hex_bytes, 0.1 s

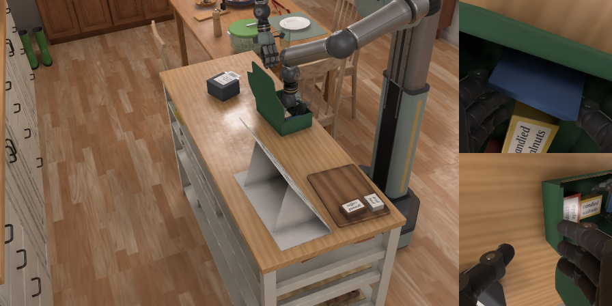R 101 1090 1985, 8 92 -38, 36 -38 -85, 44, tips 0 -31 145, 23 30 147, 0 30 147, -23 30 147. L 180 1237 1739, 1 100 0, -78 0 -62, 57, tips 0 41 145, 23 -36 147, 0 -34 147, -23 -34 147. Base. Camera 1259, -4 63 78, 100 7 0

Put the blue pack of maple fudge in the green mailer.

800800800800800800A598008008008008008008008008008008008008158097F98008008008FA800800800800800800800800800800800800800800800
